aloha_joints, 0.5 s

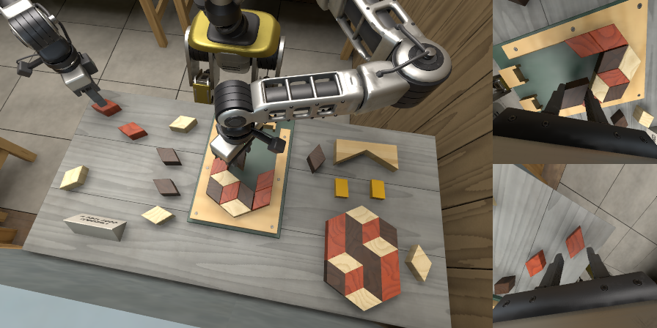R joints 98 85 -104 137 -94 85 -80, 286 -302 74, 0 1 -100, -75 -67 -1, 44. L joints 89 36 -91 111 -92 89 -45, 399 107 84, 0 0 -100, 87 -50 0, 37. Torso joints 413. Base. Camera 621 176 641, -34 -8 -94, -17 98 -2
[1.546, 0.626, -1.588, 1.929, -1.605, 1.545, -0.788, 0.34, 1.714, 1.492, -1.822, 2.394, -1.638, 1.480, -1.398, 0.40, 0.413, 0.000, 0.000, 0.000]

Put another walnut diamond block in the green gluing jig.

[1.544, 0.625, -1.589, 1.927, -1.606, 1.544, -0.790, 0.25, 1.700, 1.495, -1.831, 2.390, -1.660, 1.474, -1.407, 0.40, 0.413, 0.000, 0.000, 0.000]
